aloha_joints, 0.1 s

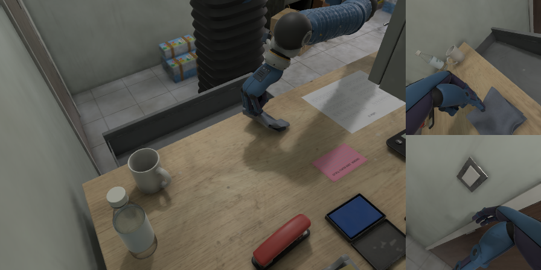R joints 101 16 -87 80 -115 82 -114, 844 87 516, 0 0 -100, 100 0 0, 116, tips 15 -27 139, 23 111 142, 6 111 142, -11 111 137. L joints -27 61 45 96 73 -75 -15, 449 859 232, -10 0 -99, -99 0 10, 0, tips 17 -33 144, 16 -47 143, 6 -36 74, -9 -36 58. Torso joints 456. Camera 849 1355 777, -29 -65 -71, -87 48 -9
[-0.480, 1.057, 0.783, 1.674, 1.272, -1.305, -0.266, 0.00, 0.017, -0.033, 0.144, 0.016, -0.047, 0.143, 0.006, -0.036, 0.074, -0.009, -0.036, 0.058, 1.757, 0.272, -1.516, 1.404, -2.000, 1.427, -1.990, 1.00, 0.015, -0.027, 0.139, 0.023, 0.111, 0.142, 0.006, 0.111, 0.142, -0.011, 0.111, 0.137, 0.456]

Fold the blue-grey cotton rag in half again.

[-0.480, 1.057, 0.783, 1.674, 1.272, -1.305, -0.266, 0.00, 0.016, -0.047, 0.143, 0.018, -0.032, 0.136, 0.006, -0.036, 0.069, -0.009, -0.036, 0.058, 1.757, 0.272, -1.516, 1.404, -2.000, 1.427, -1.990, 1.00, 0.015, -0.027, 0.139, 0.023, 0.111, 0.142, 0.006, 0.111, 0.142, -0.011, 0.111, 0.137, 0.456]
